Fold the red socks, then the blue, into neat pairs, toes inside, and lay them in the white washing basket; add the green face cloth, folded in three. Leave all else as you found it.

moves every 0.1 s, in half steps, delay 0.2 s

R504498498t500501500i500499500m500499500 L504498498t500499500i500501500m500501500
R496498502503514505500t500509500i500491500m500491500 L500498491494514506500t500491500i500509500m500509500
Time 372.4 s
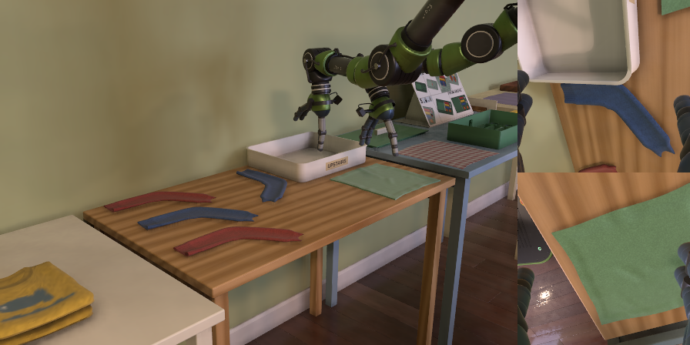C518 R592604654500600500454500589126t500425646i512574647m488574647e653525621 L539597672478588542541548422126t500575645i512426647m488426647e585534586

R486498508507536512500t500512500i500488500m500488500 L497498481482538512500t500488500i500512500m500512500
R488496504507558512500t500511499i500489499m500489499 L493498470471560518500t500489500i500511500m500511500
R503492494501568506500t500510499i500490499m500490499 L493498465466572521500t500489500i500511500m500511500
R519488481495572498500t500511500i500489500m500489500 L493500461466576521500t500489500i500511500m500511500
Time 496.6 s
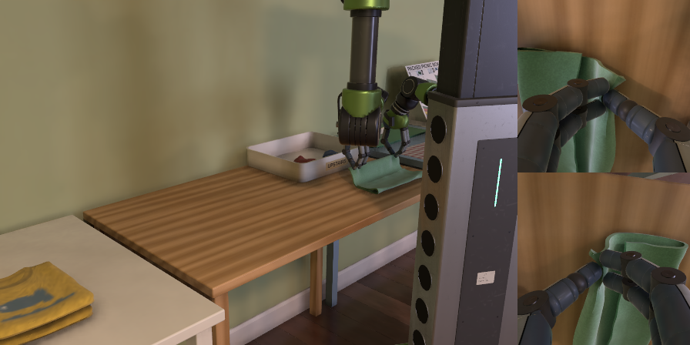C518 R619622702505600496582494442000t500489645i512505646m488506646e670570617 L579622668504600496435506576000t500508645i512496646m488496646e562570575

R547506443505500504500 L545506444
R544524447 L542524448505500504500
R541540450504500503500 L538540452
R536548460502502504500 L533550460
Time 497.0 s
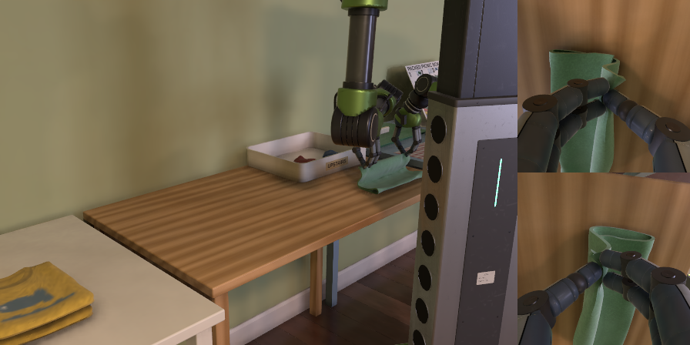C518 R627622694502600499582497442000t500489645i512505646m488506646e675570606 L586622659502600498435502576000t500508645i512496646m488496646e557569570

R530554468502500504500 L528554467501500502500
R523552474 L520552473
R516548480501500502500 L515546481501500502500
R509534488 L509534486
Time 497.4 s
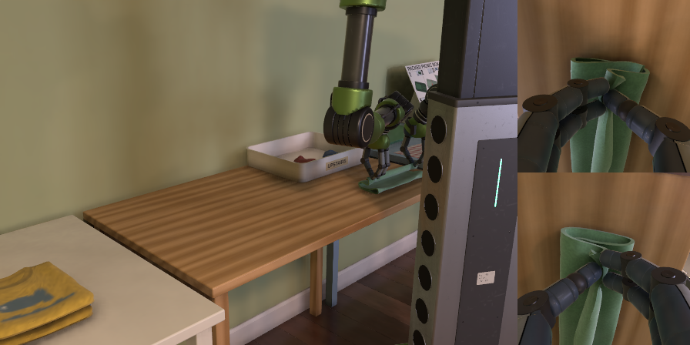C518 R632630688500600500582499442000t500489645i512505646m488506646e678570598 L590630654500600499435501576000t500508645i512496646m488496646e554568569

R505520493
hold
hold
L499502498
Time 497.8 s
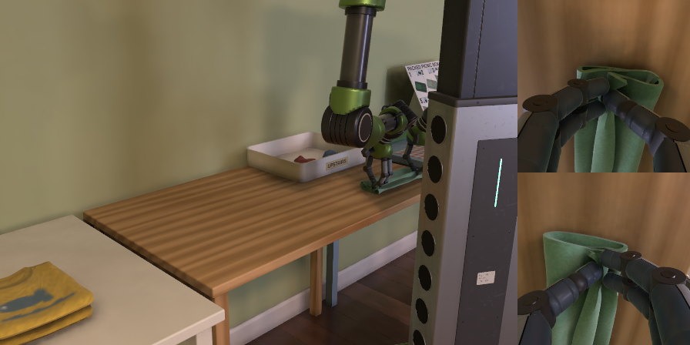C518 R633634687500600500581500442000t500489645i512505646m488506646e679569597 L592634652500600500435500576000t500508645i512496646m488496646e553568569

hold
Rt500524486 Lt500476486i500518491m500519490
R504500495t500516491i500490494m500489494 L504500495t500484491i500510495m500511494
R507500492t500501498i500505499m500504499 L507500492t500501497i500494499m500495498
R508498489t500489500i500515500m500515500 L509496488t500513500i500483501m500484500
R509490488t500487501i500517501m500516501 L509490488t500515501i500482501m500482501
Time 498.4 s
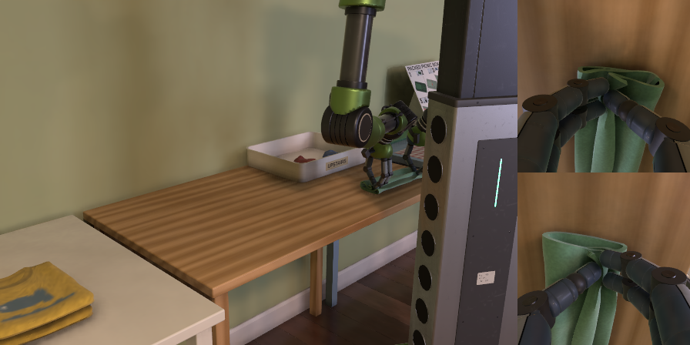C518 R633635686500600500581500442000t500489645i512506645m488507646e679569596 L592634652500600500435500576000t500509645i512495645m488495646e553568569

R508474489t500486501m500516501 L508474489t500516501i500486501m500485501
R505454488503500501500t500491501i500506501 L510454493503500501500t500511501i500494501m500494501
R498434483508500507500t500498500m500502500 L521436500507502505500t500502500m500499500
R491426475513502511500 L532426508513502511500t500498500
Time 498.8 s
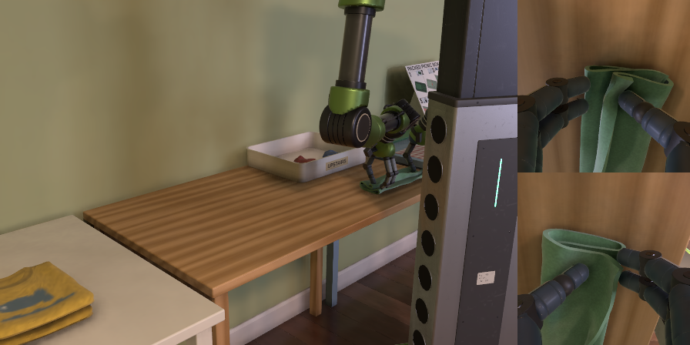C518 R634631685500600500581500442031t500475645i512522646m488524646e679569594 L593631650500600500435500576031t500526645i512478646m488477647e552568569

R490442478513502511500t500507498i500495499m500495499 L530442509513502511500i500501500
Rt500502500i500499500m500498500 Lt500498500
Rt500504499i500496499m500497499
Rt500499501i500502500m500501501
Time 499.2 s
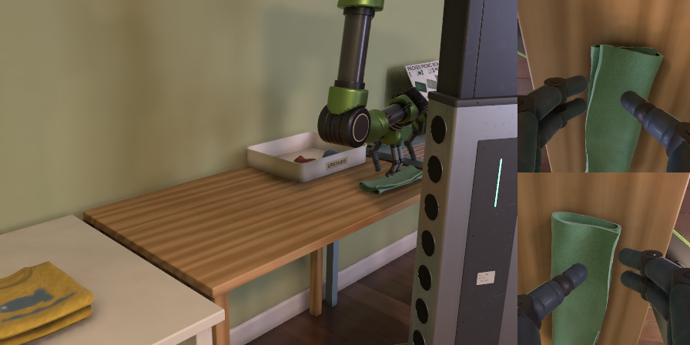C518 R633622682495600506581508442026t500478645i512520646m488522646e682568589 L597622652495600506436492576029t500524645i512478647m488478647e552568572

L500500500
Rm500501501
hold
R501498497
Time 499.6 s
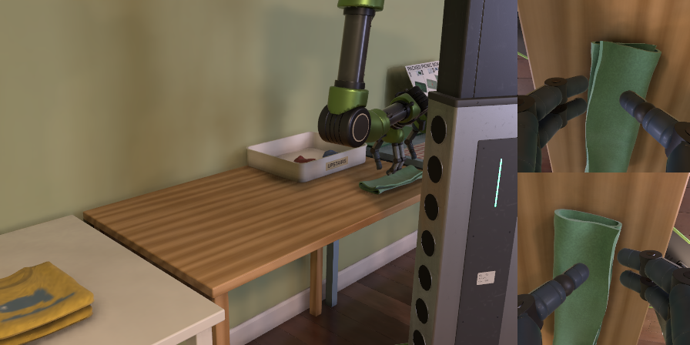C518 R633622682494600507581509442027t500477645i512522646m488522647e682567587 L597621652494600507436491576028t500523645i512478647m488478647e552569572

R500498496 L501498497
hold
hold
hold
R501522502t500496500i500504500m500504500 L499522498t500504500i500496500m500496500
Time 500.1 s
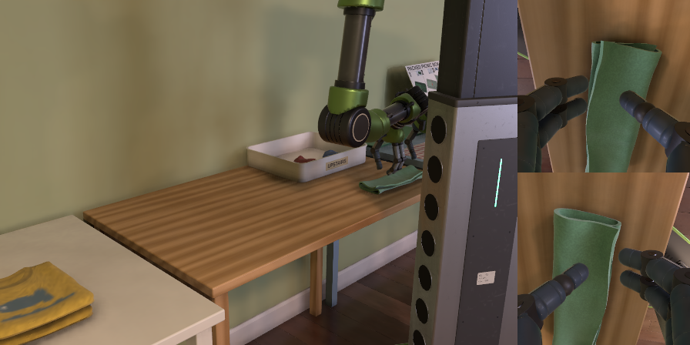C518 R633621681494600507581509442027t500477645i512522646m488522647e683567587 L598621652494600507436491576028t500523645i512478647m488478647e552569572

R502544504 L497544499
R501560506 L496560500t500503500m500497500
R501560506 L496560502
R502552504 L498552501
R501544502 L498544501
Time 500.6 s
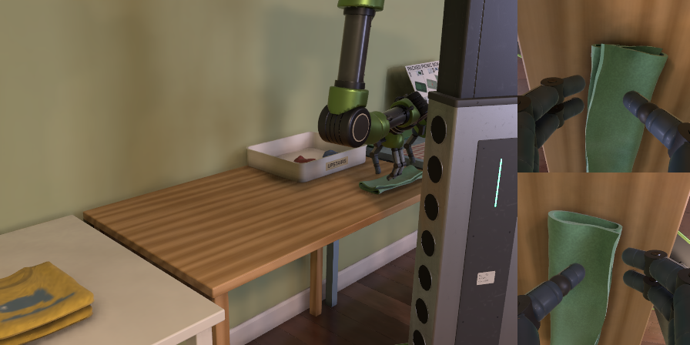C518 R633628682494600507581509442035t500474645i512525646m488526647e682568588 L597628652494600507436491576035t500527645i512474647m488474647e553569572

R502538499 L499536498
R502534499 L499532498
R501522497 L501522497
R499512498
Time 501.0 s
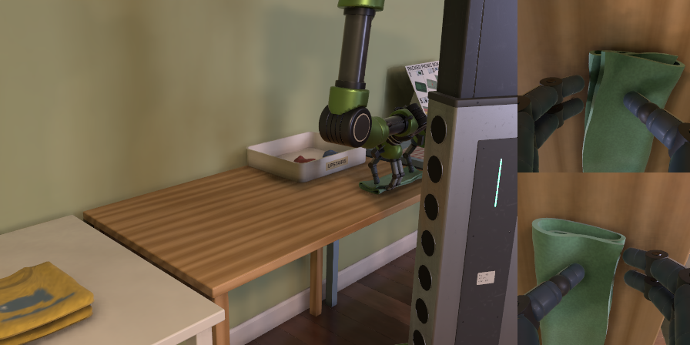C518 R633635683494600507581509442035t500473645i512526646m488526647e681568589 L597635652494600506436491576036t500527645i512474647m488474647e553569573

R501508497
Rt500499501
hold
Rt500498501
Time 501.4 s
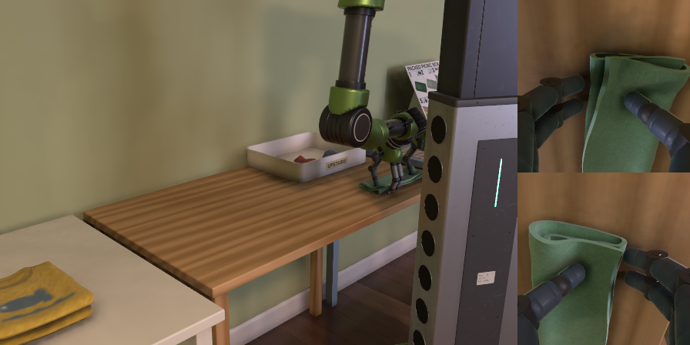C518 R633637683494600507581510442035t500474645i512526646m488526647e681568589 L597637652494600507436491576037t500528645i512474647m488474647e553569573

Rt500504500i500496500m500495500 L498506501t500496500i500506499m500505500
R500508500
R498508501t500504500i500496500m500495500 L496506502t500496500i500506500m500505500
Rt500499500i500496500m500495500 L496506502t500501500i500505500m500505500
R500508500i500496500m500495500 L496506502i500505500m500505500
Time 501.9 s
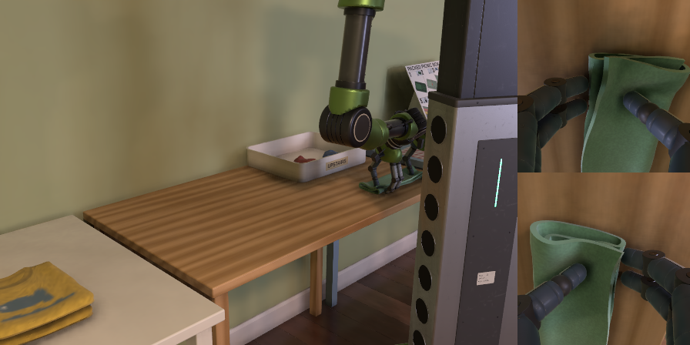C518 R633637683493599508581510442029t500476645i512523646m488522647e681568589 L597637652494600507436490576031t500526645i512479646m488478647e553569573

R500506500i500496500m500495500 L496506502i500505500m500505500
R499506503i500496500m500495500 L496506502i500505500m500505500
R497506504t500498501i500496500m500495500 L496506505i500505500m500505500
Ri500495500m500495500 Li500505500m500505500
